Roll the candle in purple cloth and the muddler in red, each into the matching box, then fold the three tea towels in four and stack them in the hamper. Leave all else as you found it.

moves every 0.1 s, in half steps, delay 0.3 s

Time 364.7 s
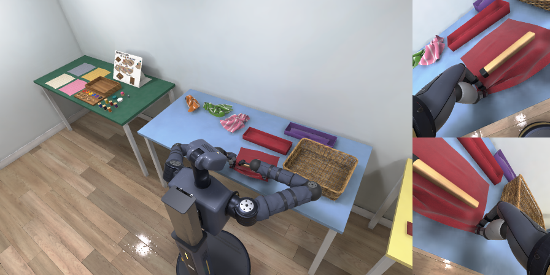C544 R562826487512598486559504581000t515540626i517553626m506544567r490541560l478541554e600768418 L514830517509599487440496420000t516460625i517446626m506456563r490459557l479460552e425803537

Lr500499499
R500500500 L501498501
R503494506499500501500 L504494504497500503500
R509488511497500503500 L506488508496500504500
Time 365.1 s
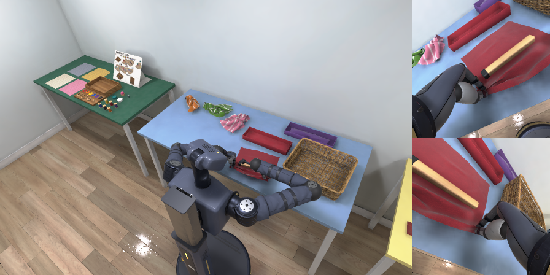C544 R562826487511598485559506580000t515540626i517553626m506544567r490541560l478541554e600768418 L514828517511598486441495420000t516460625i517446626m506455563r490458556l478459551e424802538

R510484515496500504500 L507486513494500503500
R512484517494500503500 L509486514494500503500
R510486518493500504500 L509488514494500503500
R513488518493500504500 L510488515494500506500
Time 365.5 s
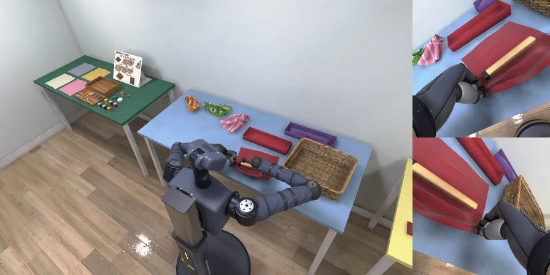C544 R563824488509598484559508580000t515540626i517553626m506544567r490541560l478541554e600768418 L515826518509598484441492420000t516460625i517446626m506455563r490457556l478459551e425801538

R513490518494500506500e499486504 L512490517494498506500
R515494520496500504500 L513492515493498504500
R516496521496500501500 L512496517494500503500
R515498522496500501500 L510500518
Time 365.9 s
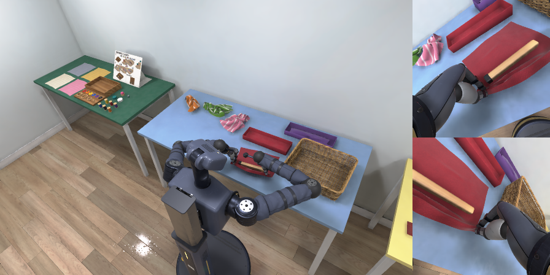C544 R565821492506598479559513580000t515540626i517553626m506544567r490541560l478541554e600766420 L517824521505598479441486420000t516460625i517446626m506455563r490457556l478459551e428800539

R515502522 L512502520
R516506521 L513504518500500500500
R517508522 L513504518
R517510522 L513506518
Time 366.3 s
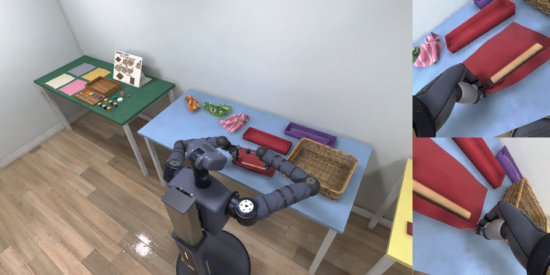C544 R568821497504597476558517579000t515540626i517553626m506544567r490541560l478541554e599764422 L520823525504597476442483421000t516460625i517446626m506455563r490457556l478459551e430799540

R513512521 L512508520
R513512518 L512508520
R513512515 L512510517
R512514514 L512510514
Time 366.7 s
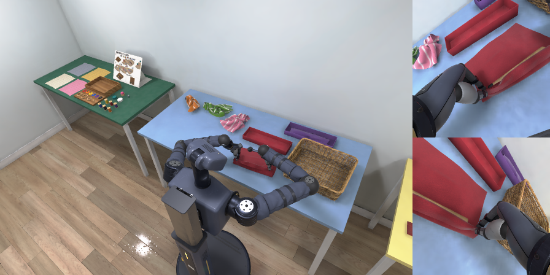C544 R572823501504597476558517579000t515540626i517553626m506544567r490541560l478541554e598765424 L523824529503597476442482421000t516460625i517446626m506455563r490457556l478459551e431799540

R509516514 L509514514
R509518514 L509514514
R507520513 L510516513
R507520510 L509516511
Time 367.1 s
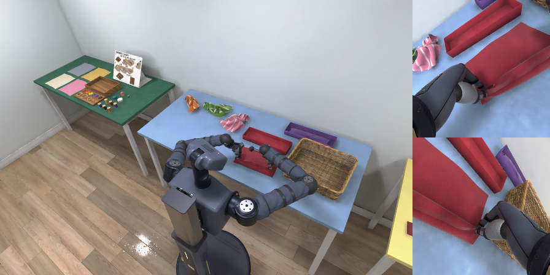C544 R574826505504597476558517579000t515540626i517553626m506544567r490541560l478541554e598767426 L525827532503597476442483421000t516460625i517446626m506455563r490457556l478459551e433799539

R507520507 L509518511e501498501
R507518507 L507518510e501496501
R504512504 Le501502499
L500506503i501514495
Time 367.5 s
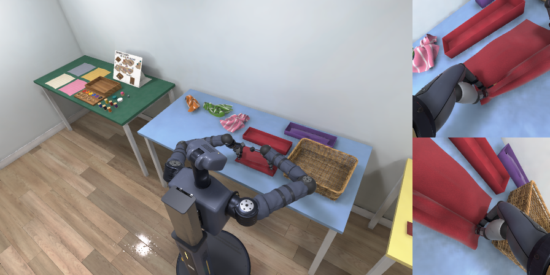C544 R576830507504597476558517579000t515540626i517553626m506544567r490541560l478541554e597769427 L527830535504597476442483421000t516460625i517446626m506455563r490457556l478459551e433800539

hold
hold
hold
hold
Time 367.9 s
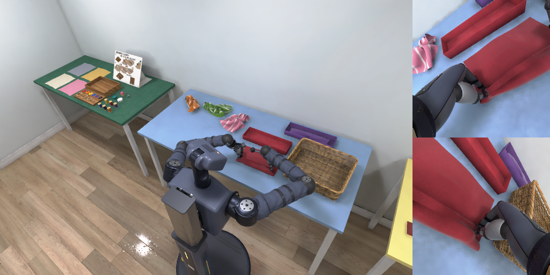C544 R577832508504597476558517579000t515540626i517553626m506544567r490541560l478541554e597771428 L528831536504597476442483421000t515460625i516446626m506455563r490457556l478459551e434800539

L500500500500500500500
hold
hold
hold
hold
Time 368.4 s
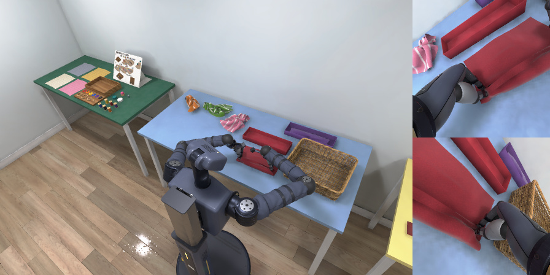C544 R577832508504597476558517579000t515540626i517553626m506544567r490541560l478541554e597771428 L528831536504597476442483421000t515460625i516445626m506455563r490457556l478459551e434800539

Rt500508498i500494498m500500501r500500501l501499501 Lt501489496i502511496m500500501r500500501l500500501
Rt500500499i499501499m500500504r500500502l500500502 Lt501498498i501502498m500501506r500500503
Rt500493499i499508500m500500506r500500504l500500503 Lt500507499i499494499m500501509r500502508l501502504
Rt501491499i499511500m500500506l500500503 Lt500509500i499492499m500501506r500502505l501502507
Rt500492499i499510499m500500503 Lt500510500i499492500m500500502r500501503
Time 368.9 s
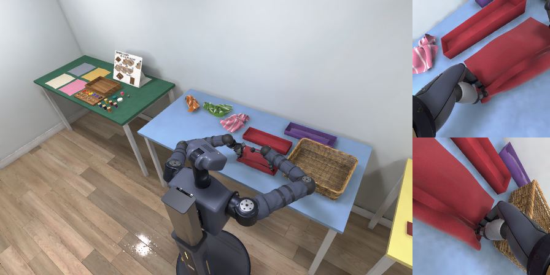C544 R577832508504597476558517579000t515540626i516553626m506544568r490541560l478540555e597771428 L528831536504597476442483421000t515460625i516445626m506455563r490458557l478459551e434800539

Rt500496499i499505499r500500502 Lt500505500m500500502r500500502
Rl501500501 Lt500501500i500499500l500500502
Lm500500502r500500502
Rr500499501l500499501 Lm500500502r500500502
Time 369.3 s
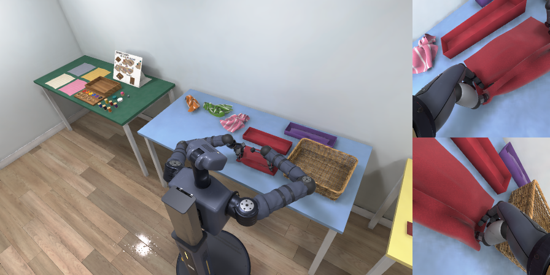C544 R577832508504597476558517579007t515531625i515562625m506544574r490541564l478540558e597771428 L528831536504597476442483421007t515469624i516438625m506456571r490459563l479461558e434800539

Rl500499501
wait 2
R503500506 L503502508
R507498513 L507502518
R510496515 L512502522
R510494515 L512500522
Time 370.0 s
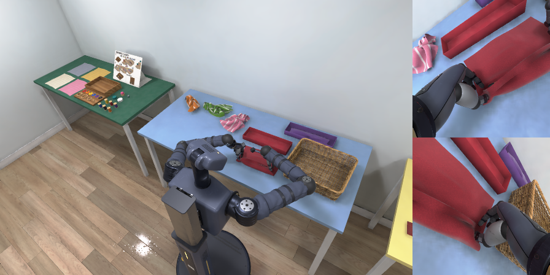C544 R577832508504597476558517579007t515531624i515563625m506544574r490540566l478539559e597771428 L528831536504597476442483421007t515469624i516437625m506456574r490459566l479461560e434800539

R510490515503498497500 L512492520501500499500
R507484515507498496500 L510484518506500497500
R507478515507500496500 L509480517508498494500
R507476515507500496500 L509476517508498494500
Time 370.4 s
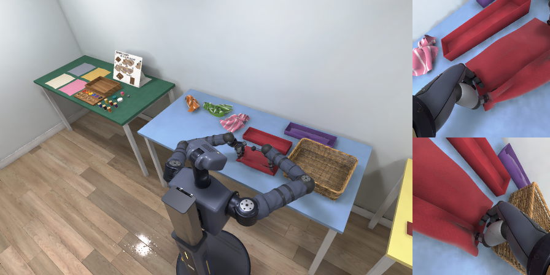C544 R579831511504597476558517579007t515531624i515563625m506544574r490540566l478539560e596770429 L530832540504597476442483421007t515469624i516437625m506456574r490459566l479461560e435800539

R509478517507498496500 L510478518507498496500
R509482517507496496500 L513482518507496496500
R510486515507496496500 L513486518506494494500
R509488514507496496500 L513486518504496496500
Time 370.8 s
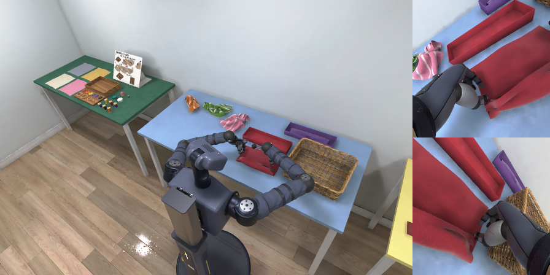C544 R581827514507598480558512580007t515531624i515563625m506544574r490540566l478539560e596769430 L533828544507598481442488420007t515469624i516437625m506456574r490459566l479461560e436798540

R507488515506496497500 L512488517506496497500
R506490514503496497500 L510492515506496497500
R504496507501496499500 L507496510
R501500501501498499500
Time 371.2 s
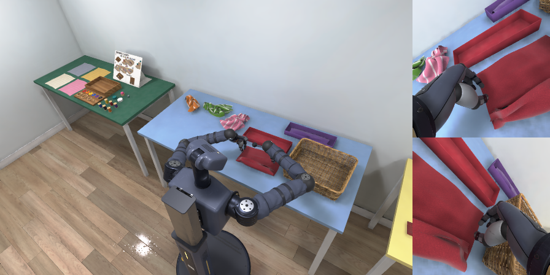C544 R583824518511598486556506583007t515531624i515563625m506544574r490540566l478539560e596768430 L536824549511598485444493417007t515469624i516437625m506456574r490459566l479461560e438797540

hold
hold
L498498490501500499500
L498496484504500499500
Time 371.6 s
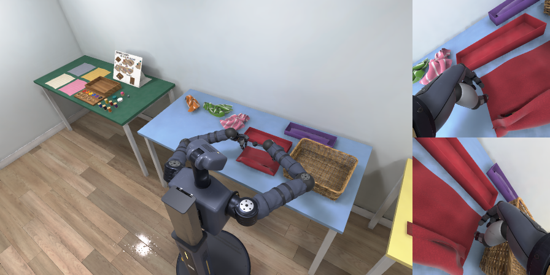C544 R584823520513598487554504584007t515531624i515563625m506544574r490540566l478539560e596768430 L537823551512598487445496416007t515469624i516437625m506456574r490459566l479461560e439796540

L498496482504498499500
L498496479504498499500
L497496477506500500500
L497494477506500500500
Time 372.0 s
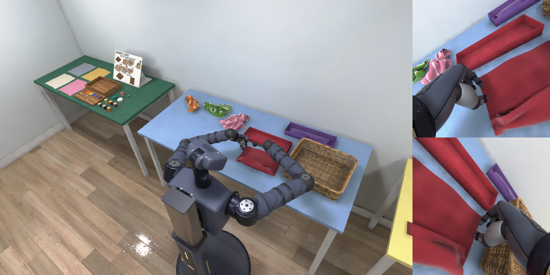C544 R584823520513598488554504584007t515531624i515563625m506544574r490540566l478539560e596768430 L537823549513599489445498416007t515469624i516437625m506456574r490459566l479461560e439797540

L498494476506500497500
L498496476506500497500
L497498477504498499500e499498501
L498498476504498499500
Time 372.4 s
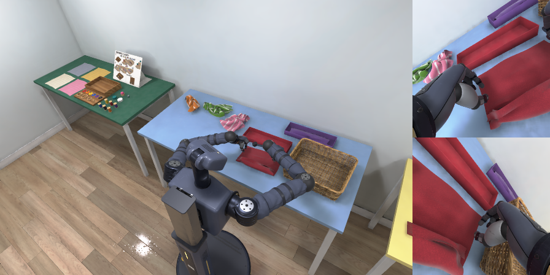C544 R584823520513598488554504584007t515531624i515563625m506544574r490540566l478539560e596768430 L537822545514599493446501416007t515469624i516437625m506456574r490459566l479461560e439797540

L498498476507500498500
L497500475507500498500
L495500473507500498500
L495502470507500498500
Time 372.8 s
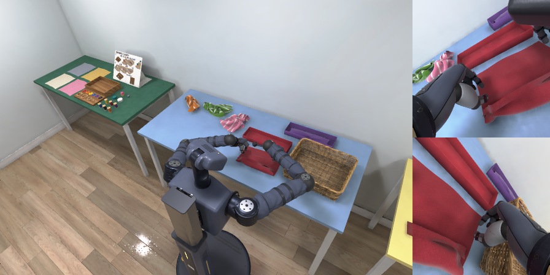C544 R584823520513598488554504584007t515531624i515563625m506544574r490540566l478539560e596768430 L536821540516599497447505415007t515469624i516437625m506456574r490459566l479461560e439797540

L495502468507500498500
L494504466507500498500
L494506466507500498500
L492508468507498501500
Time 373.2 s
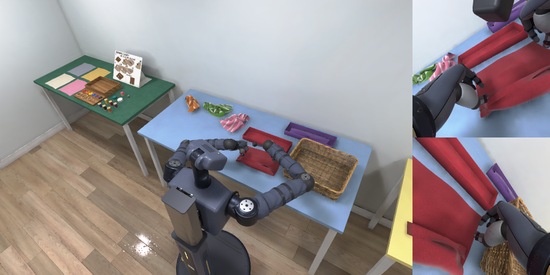C544 R584823520513598488554504584007t515531624i515563625m506544574r490540566l478539560e596768430 L535821534517598502447511416007t515469624i516437625m506456574r490459566l479461560e440799539

L494508472507498501500
L497510475507500498500
L498512484507500498500
L501512493506500500500
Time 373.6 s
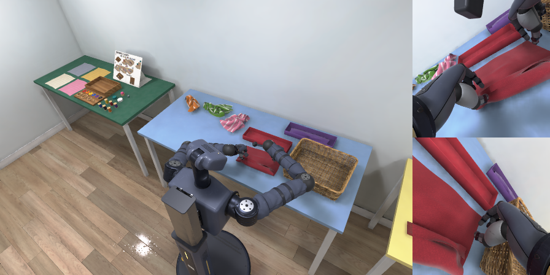C544 R584823520513598488554504584007t515531624i515563625m506544574r490540566l478539560e596768430 L534822528518598507448516416007t515469624i516437625m506456574r490459566l479461560e442801538

L506514503503500500500
L509518514e497498500
L512512520
L512504522
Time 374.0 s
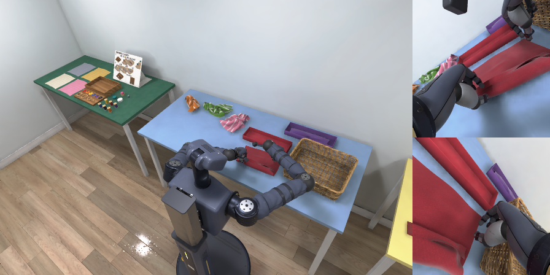C544 R584823520513598488554504584007t515531624i515563625m506544574r490540566l478539560e596768430 L533825524519597512448520417007t515469624i516437625m506456574r490459566l479461560e443803537

L512500520
L513500521
L515500520
L512502520
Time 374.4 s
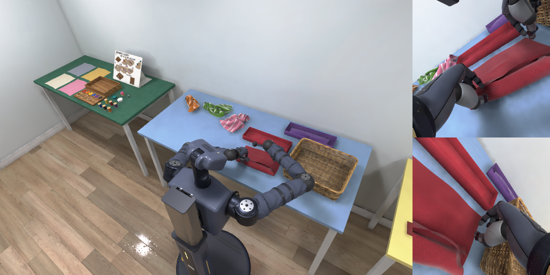C544 R584823520513598488554504584007t515531624i515563625m506544574r490540566l478539560e596768430 L536827528518597513448521417007t515469624i516437625m506456574r490459566l479461560e443802537

L510504518
L509508517
L509512514
L509514514
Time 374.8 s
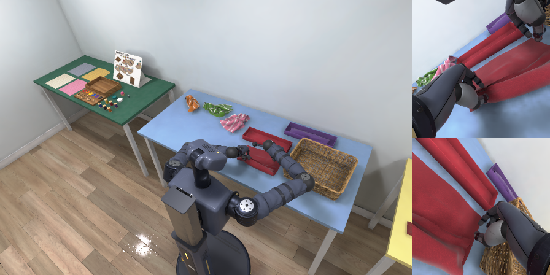C544 R584823520513598488554504584007t515531624i515563625m506544574r490540566l478539560e596768430 L539827532519597513448521417007t515469624i516437625m506456574r490459566l479461560e443802537

L509514514
L506516511
L502514507
hold
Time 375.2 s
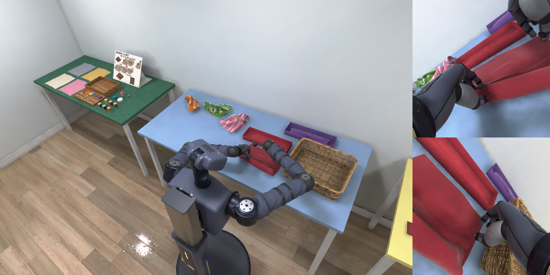C544 R584823520513598488554504584007t515531624i515563625m506544574r490540566l478539560e596768430 L541829535519597513448521417008t515469624i516437625m506456574r490459566l479461560e444802537

Lt501495499i500504499
Lt502490498i501508498m500500498r500500498l500500498
Lt502486496i502512496m500500497r500500497
Lt502485496i502513496m500500497l501500497
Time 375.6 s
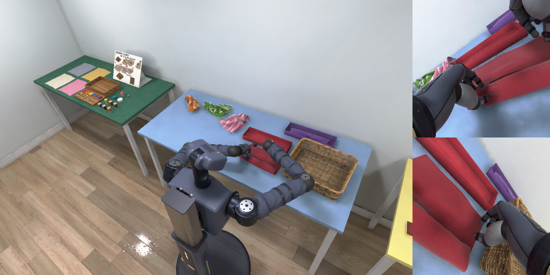C544 R584823520513598488554503584007t515531624i515563625m506544574r490540566l478539560e596768430 L542830537519597513448521417010t514471625i516436625m506456574r490459566l479461560e444802537

Lm500500497r500500497
L499506501t501487496i501511497
L500496503494502503500t501496498i500503499m500501500r499500500
L500484503489504506500t500509500i499491500m500500502r500500502l500500502
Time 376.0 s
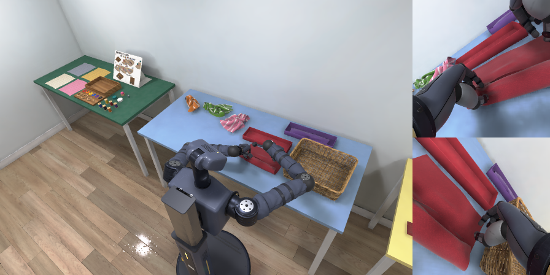C544 R584823520513598488554503584007t515531624i515563625m506544574r490540566l478539560e596768430 L542830537519597513448522417008t515469624i516437625m506456572r490459563l479461557e444802537

L501474504486504506500t500517500i499484500m500501503r500500504l500500503e503476511
L500472503485504505500t500517501i499484501m500500502r500500502l500500502
L500478506486506503500m500500502r500500502l500500502
L502486510490508502500l500500501
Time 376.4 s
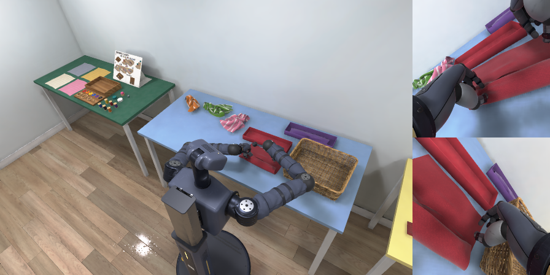C544 R584823520513598488554504584007t515531624i515563625m506544574r490540566l478539560e596768430 L542828537517598509446517417007t515469623i516437625m507457571r490460562l479461557e444801537

L503494520493506502500
L505496530493506502500
R500500500 L505496538493506502500
L504496545493506502500
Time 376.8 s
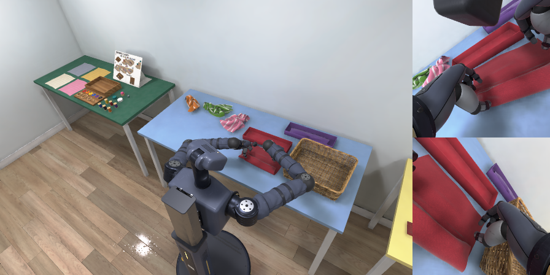C544 R584823520513598488554504584007t515531624i515563625m506544574r490540566l478539560e596768430 L542824538515599499442508419032t515485624i515421626m507457574r490460565l479461560e444797539

L505498549493506502500
L507498548493506502500
L506500542494504500500
L505498532497504500500
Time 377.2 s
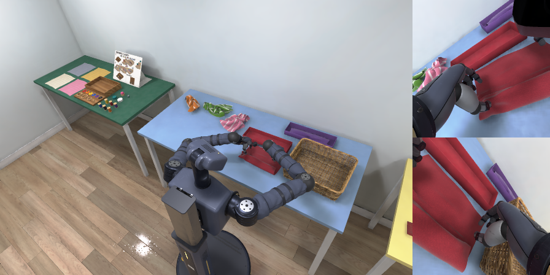C544 R584823520513598488554504584007t515531624i515563625m506544574r490540566l478539560e596768430 L543823545513599493439502421032t515486624i515421626m507457574r490460566l479461560e443796540

L502500518
hold
L500500500
hold
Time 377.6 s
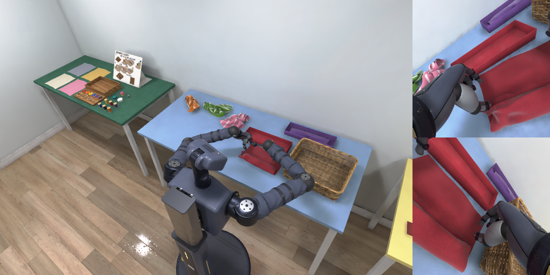C544 R584823520513598488554504584007t515531624i515563625m506544574r490540566l478539560e596768430 L544823554512599488436498424032t515486624i515421626m507457574r490460566l479461560e444794540

R503500500500502500500t500493500i500507500 L501500501t500497500i500502500
R511502505500504500500t500485500i500515500 L507502507499500499500t501492499i501507499m500500499r500500499l500500499
R520506511501506499500 L513506512t500497500i500502500m499500500r500500501l501500500
R527512515501510499500e495500511 L519510518499500499500t500501500m500500501r500500501l501500500
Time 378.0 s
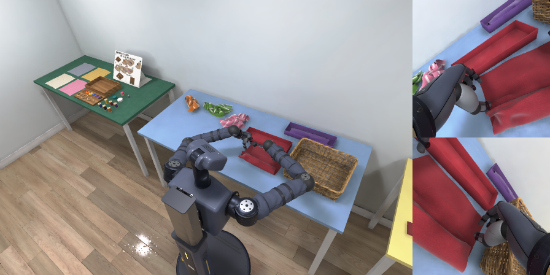C544 R584823520513598488554504584008t515531624i515563625m506544574r490540566l478539560e596768430 L544823555512599488435498424032t515486624i515421626m507457574r490460566l479461560e444794540

R530518515500514497500 L522516521m500500501
R529520514500516497500 L519522518500502497500
R520526511501514499500 L513528515500502497500
R513528507503508497500 L507528510
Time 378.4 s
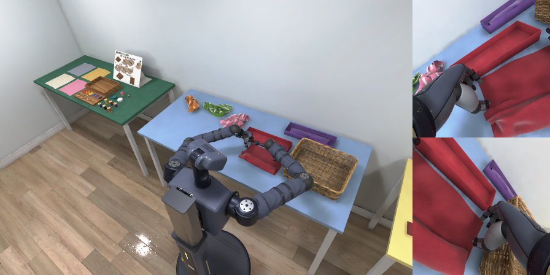C544 R589825522513598487559503580029t515517624i515577625m506544574r490540566l478539560e595769432 L548824558512598487435498424027t515482624i515424626m506457574r490460566l479461560e446794540

R506530503 L504530504499500499500
R504526501 L501528501
R501520501 L500520500
R500512500 Le496498501
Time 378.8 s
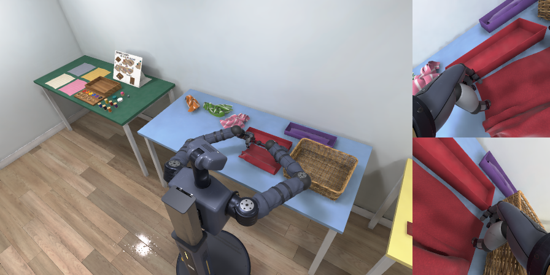C544 R593830524513598487566501575030t515516624i515578625m506544574r490540566l478539560e594771435 L550830561513598487434499425029t515484624i515423626m506457574r490460566l479461560e448796538

R499504499500500500500
R499498499 L500500500
L500500500
hold
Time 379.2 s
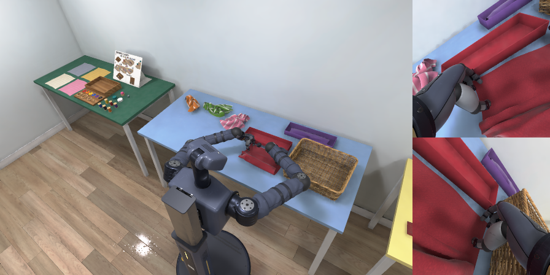C544 R593834525513598487566501575030t515516624i515578625m506544574r490540566l478539560e593774435 L550834561514598486434498424029t515484624i515423626m506457574r490460566l479461560e448798538

hold
R500502500 L500502500
R501506499 L501506499
R501508499 L501508499
R501510499 L500512497
Li500499500
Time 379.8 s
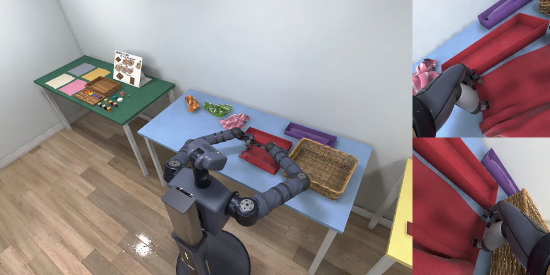C544 R593834524513598487566501575030t515516624i515578625m506544574r490540566l478539560e593774435 L550834561514598486435499424029t515484624i515423626m506457574r490460566l479461560e448797538

R501512499i500499501 L501512499
hold
Rt500501501
Li501500500
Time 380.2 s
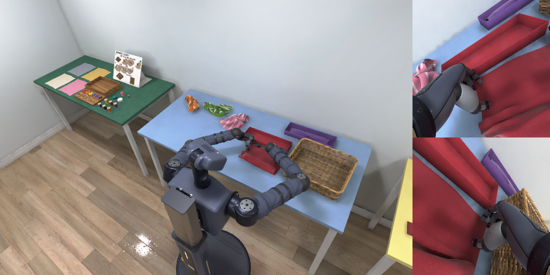C544 R593834524514598488566500575030t515516624i515578625m506544574r490540566l478539560e593774435 L550834561515598487435500424029t515484624i515423625m506457574r490460566l479461560e448798538

hold
Rt500502500i500497500 Lt500499500i501501500
Rt500505500i500494500 L501514499t500495500i500504500
R501512499
R501510499t500506500i500493500 Li500504500
Rt501505500i501493500 Lt500496500i500504500
R501512499t501506500i501492500 Lt500496500i500504500
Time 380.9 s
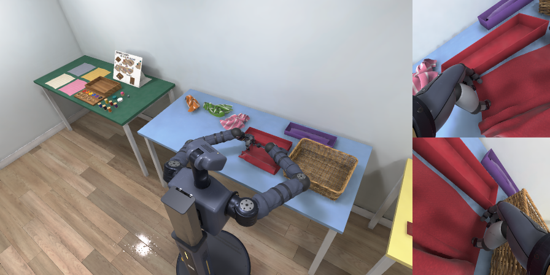C544 R593834525514598488566500575028t515517625i515577626m506544574r490540566l478539560e593774435 L551834561515598487435499424028t515483624i515423625m506457574r490460566l479461560e448798538

R501512499t501506499i501491499 Lt500496500i500504500
Rt500506499i500491499 L500516500t500496500i500504500
Rt500505500i501491499 Lt500495500i500504500
Li500505500
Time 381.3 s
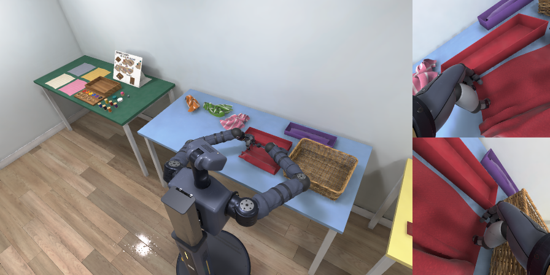C544 R593834525514598488566500575021t515523625i515573626m506544574r490540566l478539560e593774435 L551834561515598486434499424024t515480624i515426625m506457574r490460566l479461560e448798538

Rt500503500i501493499 Lt500495500
R501514499t500504500i501494500 Lt500495500i500505500
Rt500504500i500495500 Lt500495500i500505500
Rt500505500i500495500 Lt500494500i500505500
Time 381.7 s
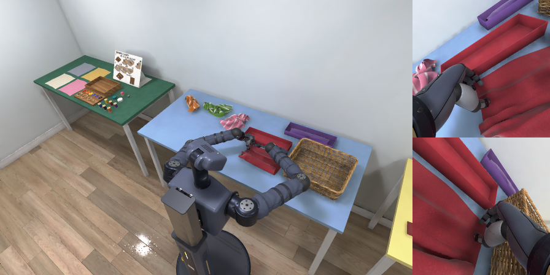C544 R593834524514598488566500575011t515529624i515566626m506544574r490540566l478539560e593774435 L551834561515598486434499425020t515478625i515430625m506457574r490460566l479461560e448798538

Rt500505500i501493500 L500516503t499493500i500505500
Rt500505500i501493500 Lt499492499i500505500
Rt500505500i501491499 Lt499491499i500505500
Rt500505500i502489498 Lt499491499i500506500
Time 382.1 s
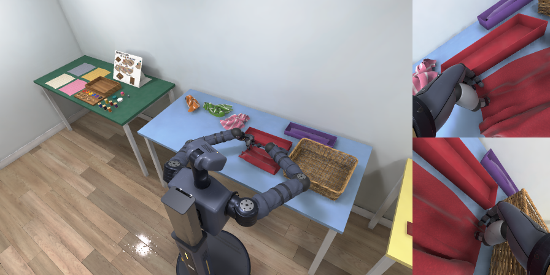C544 R593834525514598488566500575005t515533625i515562626m506544574r490540566l478539560e593774435 L551834560514598486434499425016t516477625i515435626m506457574r490460566l479461560e448798538

Rt500505500i502489498 Li501506500
Rt500505500i502491498 Lt499494500i501506500
R499512499t500506500i501493498 Lt499494500i501506500
Rt501504498 Lt499494500i500506499
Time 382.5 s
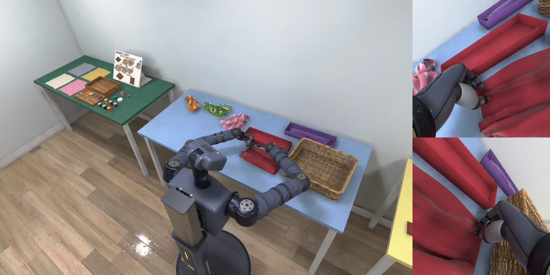C544 R593834525514598488566500575000t515539625i516557627m506544574r490540566l478539560e593774435 L551834561514598486434499425006t516470625i516442626m506457574r490460566l479461560e448798538

Rt501509497i502487496m500500497r500500498l501500498 Lt499492499i501506498
R501514499t502512495i503484494r500500497 Lt500491499
Rm500500497l501501497 Lt499491499
Rm500500497r500500497 Lt499493498
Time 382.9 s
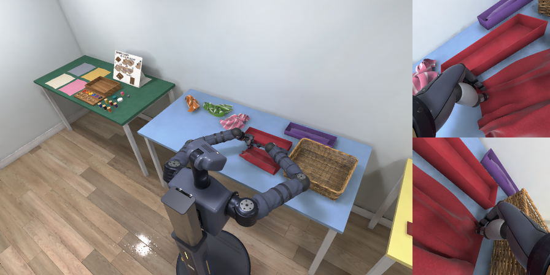C544 R593834524514598488566500575000t514542625i516554626m506544574r490540566l478539560e593774435 L551834560514598486434499425000t516467625i517449626m506457574r490460566l479461560e448798538

Rm500500497r500500497l501500498 Lt500489496i501507498m500500498r500500498l500500498
Rm500500497l500500498 Lt501485495i502512496m500500497r500500497
Rm500500497r500500497l500500498 L500516503m500500497l500500497
Rm500500497l500500498 Lm500500497r500500497
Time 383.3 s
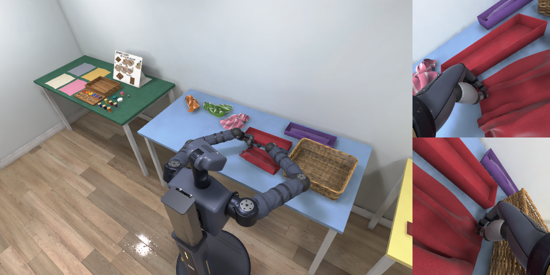C544 R593834524514598488566500575000t514541625i518552626m506544570r490540563l479540556e593774435 L551834560514598486434499425000t516463626i517449625m506457574r490460566l479461560e448798538

Rm500500497r500501497l500501498 Lt500483495i501512495m500500497r500500497l501500497
Rm500500497l500501498 Lm500500497r500500497
Rm500501498r500501498l500501498 Lm500500497r500500497l500500498
Rr500501498 Lm500500497r500500497l500500498
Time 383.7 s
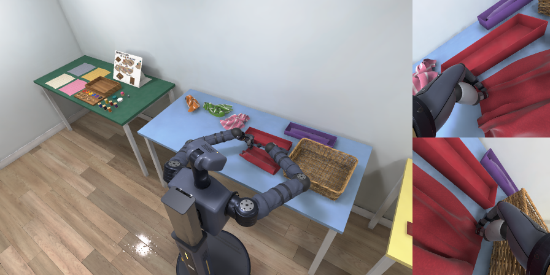C544 R593834524514598488566500575000t515541625i518552626m506544566r490540559l479540554e593774435 L551834561514598486434499425000t516463626i518451625m506457571r490460563l479461557e448798538

Rm500501499l500501499 Lm500500497l500500498
Rr500502499 Lm500500497r499499498l500499498
hold
Lm500499498r500499499
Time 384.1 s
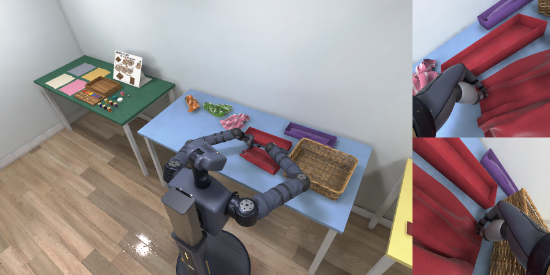C544 R593834524514598488566500575000t515541625i518552626m506545563r490541557l478541551e593774435 L551834560514598486434499425000t516462626i517450625m506457567r491460559l479461554e448798538

Lr500499499l500499499
Lm500499499
Lr500499499l500499499
R499510499 L499512501r500499499
R497504497 L497506500
R496498496 L497500500r499499499
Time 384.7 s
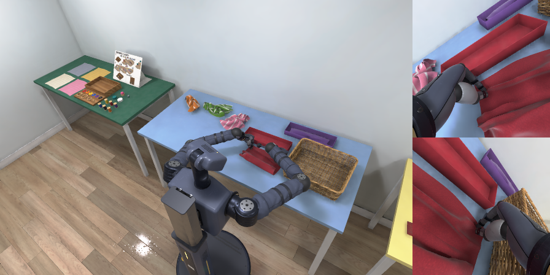C544 R593834524514598488566500575000t515541625i518552626m506545563r490543556l478542551e593774435 L551834560514598486434499425000t516462626i517449625m506455563r490458557l478459551e448798538

R494490494 L496492499
R496484496 L494484497
R496482496t501510497i499490496 L494482497t500489496i502510496
R496484496t501507498i499492497m500500501r500499501l501500501 L496484496t500490497i502509497m500500501r500500501l500500501
